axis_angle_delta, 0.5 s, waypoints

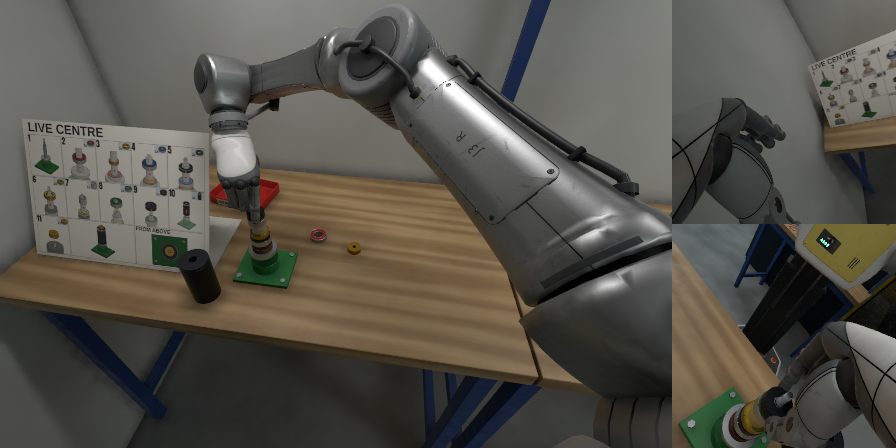R 635 -45 168, -1 0 -100, -99 10 1, 16, tips 15 28 134, 17 72 135, 7 48 68, -11 47 60. L 460 524 500, 0 0 -100, -100 0 0, 104, tips 9 10 133, 25 -112 135, 7 -113 135, -11 -113 131. Base. Head -20 41. Camera 135 -25 557, 70 -26 -66, -34 -94 0

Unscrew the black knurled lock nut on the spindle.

right position: -0.1 -0.1 0.0; rotation: -0.06 -0.07 -1.00 6.7; gripper: 1.8; thumb: 0.0 -0.1 0.0; index: 0.0 0.1 0.0; middle: 0.0 0.0 0.0; ring: 0.0 0.0 0.0
left position: 0.0 0.0 0.0; rotation: 0.72 -0.69 -0.06 0.1
base: 0.0 0.0 0.0
